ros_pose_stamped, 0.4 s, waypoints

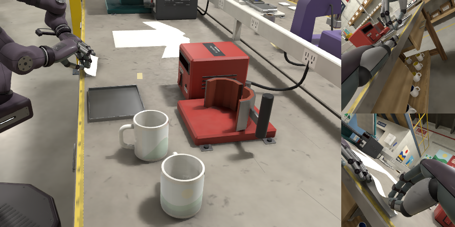R 281 380 923, 6 68 -73, 7 73 68, 0, tips 16 34 140, 23 46 143, 5 43 141, -12 42 136, -27 45 121. L 110 486 833, 34 -16 -93, -89 26 -37, 31, tips 61 -118 82, 27 -159 110, 5 -171 116, -18 -161 111, -41 -136 96. Camera 1119 -381 1366, -45 74 -50, 84 54 3
right_pose: {position: {x: 0.2806, y: 0.3798, z: 0.9232}, orientation: {x: 0.044, y: 0.930, z: 0.366, w: 0.017}}
right_gripper: {position: 0.0000}
right_thumb: {thumb_x: 0.0159, thumb_y: 0.0342, thumb_z: 0.1404}
right_index: {index_x: 0.0225, index_y: 0.0461, index_z: 0.1427}
right_middle: {middle_x: 0.0045, middle_y: 0.0434, middle_z: 0.1412}
right_ring: {ring_x: -0.0123, ring_y: 0.0421, ring_z: 0.1360}
right_little: {little_x: -0.0274, little_y: 0.0448, little_z: 0.1207}
left_pose: {position: {x: 0.1100, y: 0.4861, z: 0.8325}, orientation: {x: -0.586, y: 0.788, z: -0.167, w: 0.091}}
left_gripper: {position: 0.0315}
left_thumb: {thumb_x: 0.0614, thumb_y: -0.1184, thumb_z: 0.0823}
left_index: {index_x: 0.0274, index_y: -0.1590, index_z: 0.1102}
left_middle: {middle_x: 0.0047, middle_y: -0.1706, middle_z: 0.1163}
left_ring: {ring_x: -0.0179, ring_y: -0.1612, ring_z: 0.1109}
left_little: {little_x: -0.0415, little_y: -0.1360, little_z: 0.0960}

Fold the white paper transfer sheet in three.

right_pose: {position: {x: 0.2808, y: 0.3798, z: 0.9231}, orientation: {x: 0.044, y: 0.930, z: 0.366, w: 0.017}}
right_thumb: {thumb_x: 0.0158, thumb_y: 0.0487, thumb_z: 0.1359}
right_index: {index_x: 0.0194, index_y: 0.0356, index_z: 0.1377}
right_middle: {middle_x: 0.0047, middle_y: 0.0385, middle_z: 0.1387}
right_ring: {ring_x: -0.0123, ring_y: 0.0429, ring_z: 0.1360}
right_little: {little_x: -0.0274, little_y: 0.0450, little_z: 0.1207}
left_pose: {position: {x: 0.1116, y: 0.4863, z: 0.8278}, orientation: {x: -0.585, y: 0.788, z: -0.167, w: 0.092}}
left_gripper: {position: 0.0317}
left_thumb: {thumb_x: 0.0620, thumb_y: -0.1179, thumb_z: 0.0827}
left_index: {index_x: 0.0275, index_y: -0.1592, index_z: 0.1101}
left_middle: {middle_x: 0.0046, middle_y: -0.1710, middle_z: 0.1164}
left_ring: {ring_x: -0.0178, ring_y: -0.1613, ring_z: 0.1108}
left_little: {little_x: -0.0415, little_y: -0.1368, little_z: 0.0952}
